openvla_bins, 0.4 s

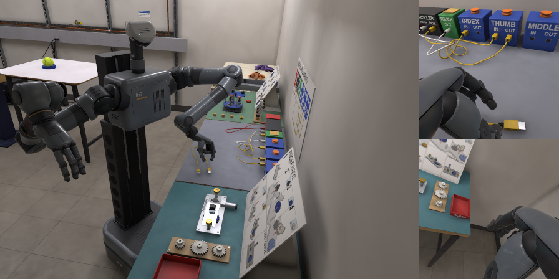R -419 75 842, -4 89 46, 78 32 -54, 96, tips 17 -13 122, 29 106 123, 6 107 125, -18 107 121. L -11 94 1407, 11 99 -2, -86 8 -50, 11, tips 17 -27 123, 25 -66 124, 6 -44 75, -13 -41 67. Base. Camera 789, 4 -89 -46

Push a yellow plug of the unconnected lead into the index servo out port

128 128 128 128 128 128 255 128 128 128 128 128 128 128 128 128 128 128 128 132 145 125 128 138 133 30 128 128 128 128 128 128 128 128 128 128 128 128 128 128 128
